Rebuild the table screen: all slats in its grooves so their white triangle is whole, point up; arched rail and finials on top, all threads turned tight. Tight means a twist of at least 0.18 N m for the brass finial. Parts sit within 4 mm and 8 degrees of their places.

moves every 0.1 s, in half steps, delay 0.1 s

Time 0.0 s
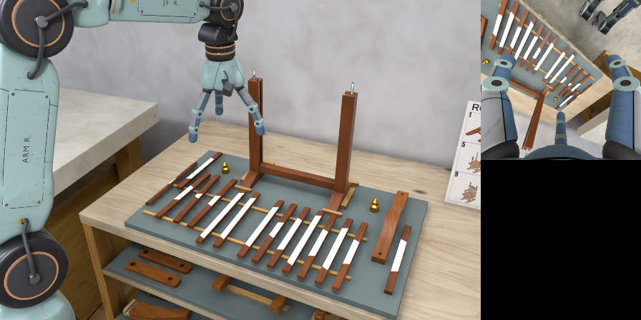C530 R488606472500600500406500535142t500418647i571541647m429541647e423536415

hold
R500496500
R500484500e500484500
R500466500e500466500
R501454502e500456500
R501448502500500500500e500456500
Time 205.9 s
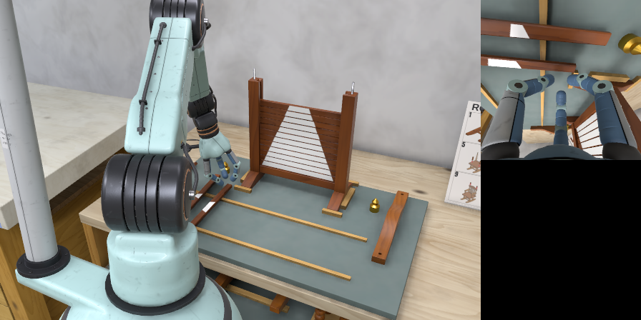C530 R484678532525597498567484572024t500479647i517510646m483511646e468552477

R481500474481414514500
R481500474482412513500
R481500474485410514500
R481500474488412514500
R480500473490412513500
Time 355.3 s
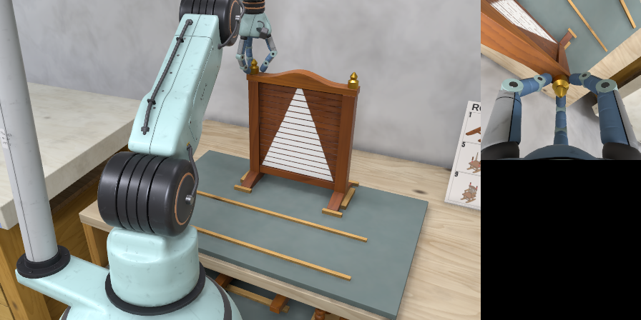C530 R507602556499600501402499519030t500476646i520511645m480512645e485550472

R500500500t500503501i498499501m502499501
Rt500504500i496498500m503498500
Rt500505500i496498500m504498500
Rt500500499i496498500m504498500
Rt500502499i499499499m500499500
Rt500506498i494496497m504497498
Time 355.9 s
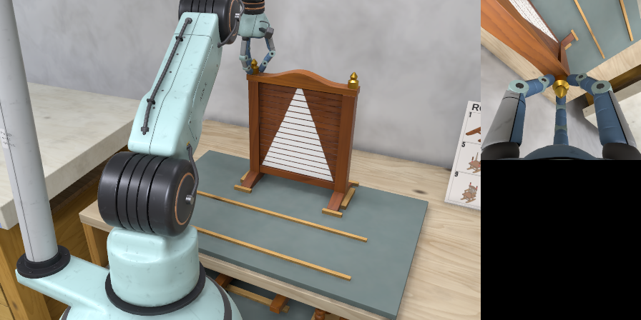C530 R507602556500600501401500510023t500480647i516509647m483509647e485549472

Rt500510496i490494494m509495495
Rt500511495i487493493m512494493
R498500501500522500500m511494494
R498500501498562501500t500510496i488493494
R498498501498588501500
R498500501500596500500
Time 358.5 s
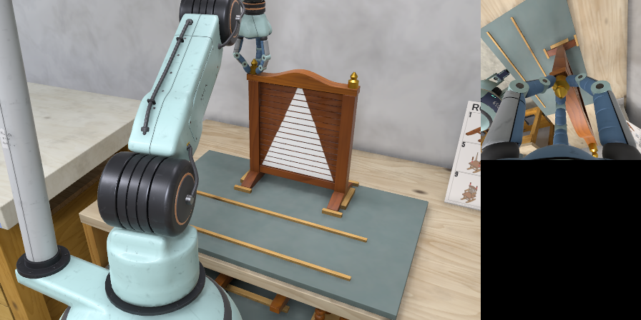C530 R507602556500600500600500508018t500483646i515509646m485508645e485550472

R502500499500548500500i464479469
hold
hold
hold
R501498502500536500500
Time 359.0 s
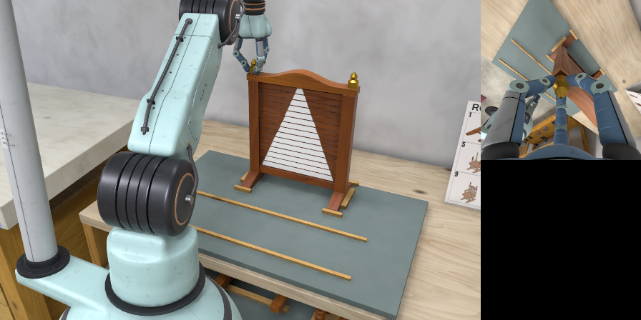C530 R507602555499600501598501479018t500482646i516508646m486508645e485550472

R503498500500572500500
R503498500500584500500
R503500500499578498500i462482470m531480474
R503500500499550498500
Ri459486469m526476475
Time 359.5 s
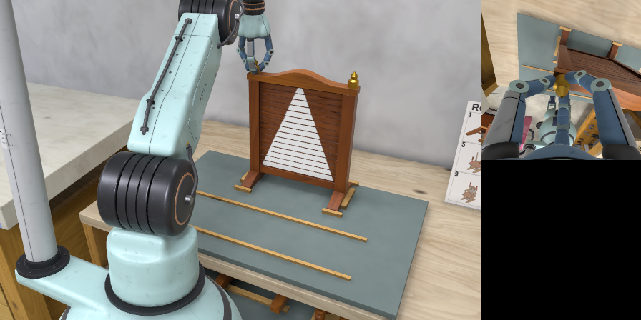C530 R507602556500600501567500426018t500483646i518504645m490513645e485550472

Ri459487469m527474473
hold
hold
Rt501529481i460489469m528473472
R503498500500502500500
R502498499500522500500t501529481i459490469m527472472
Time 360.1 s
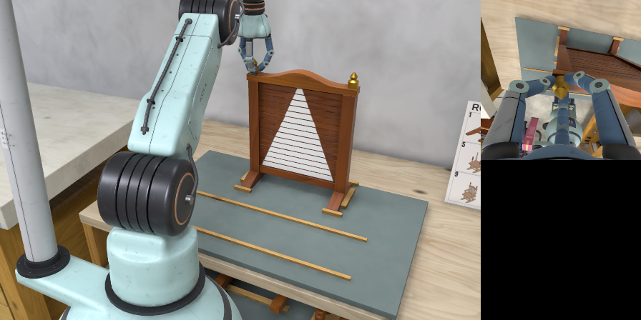C530 R507602556500600500565500424018t500483645i517504645m488512645e485550472

R502498499500550500500
R502498499500566500500t501529481i459491469m526470472
R502498499500570500500t501529481
R502498499500550500500t501529482i458494470m525468472
R500498497500524500500t501529482m524466472
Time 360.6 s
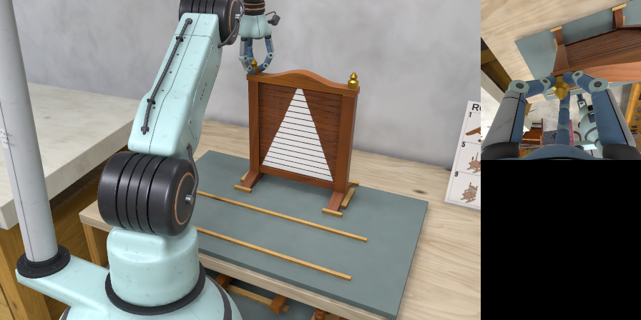C530 R507603556500600500523501403018t500484645i517501645m490515645e485549472

Rt501529482i457496470m523464471
Rt502529482i457497470
R502498499t502529481i457498469m523463470
Rt502526484i459496471m524466471
Rt501513494i480495489m515484489
Rt500499500i501500500m500500501
Rt500498500i502502500m498501500
Rt500496500i503503500m495502500
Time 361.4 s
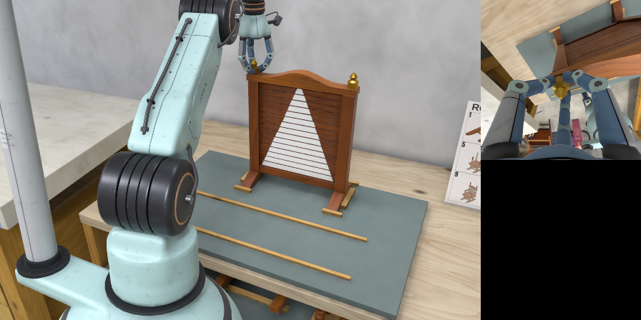C530 R507602555500600501518501402022t500481646i519501645m490516645e485549472

Rt500494500i505507500m492501500
Rt500493500i504509501m490498501
Rt500496500i502508501m492497501
Rt500497501i502506501m494499501
R500494500502500499500t500497501i502504501m496500501
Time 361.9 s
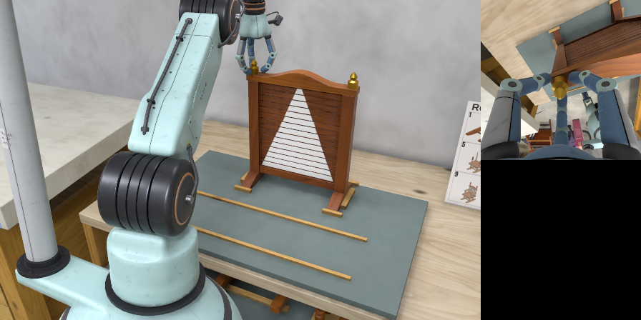C530 R507602555500600501517501401035t500474646i523511646m479514646e485549472

R499488498506500498500
R499478498510500497500m498500500
R499468498515500496500i501501500
R498462494518500494500
R496460488518500494500
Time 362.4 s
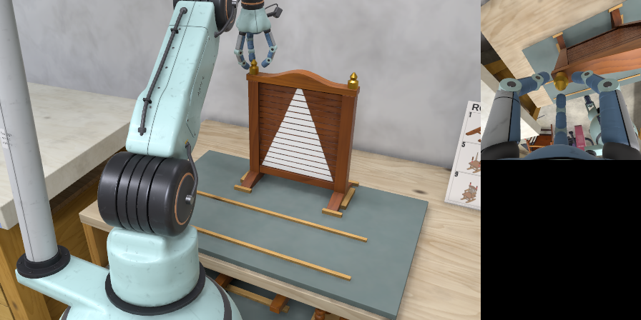C530 R507596555503599511517511402041t500471647i525514647m475515646e483538464

R493468478512494496500
R490482467503488498500
R489490456496464495500
R488490444491432492500
R488488441490414490500
